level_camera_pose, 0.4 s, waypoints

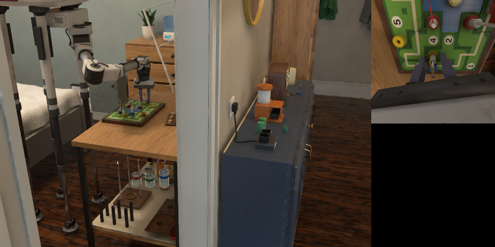R -246 787 2273, 0 100 0, -100 0 10, 32. Base. Camera 820, -1 38 92, 100 1 0
R439697818500600500400500510032 B500500500

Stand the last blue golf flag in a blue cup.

R439694818500600500400500510033
